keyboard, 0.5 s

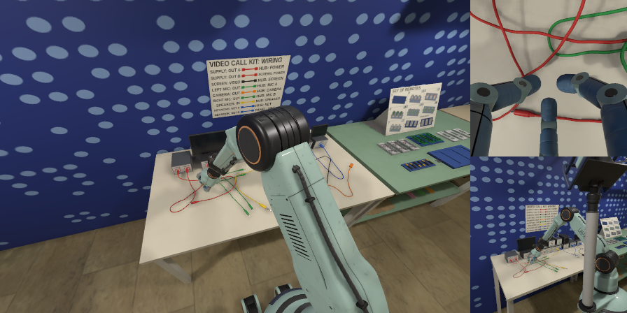R -155 661 486, -40 88 27, 84 47 -27, 20, tips 0 -18 146, 16 9 147, -16 9 147. Base. Head -14 44. Camera 731, 0 69 72, 100 0 0

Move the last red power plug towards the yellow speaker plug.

> a5 f3 s56 k5 q31 j14 x1
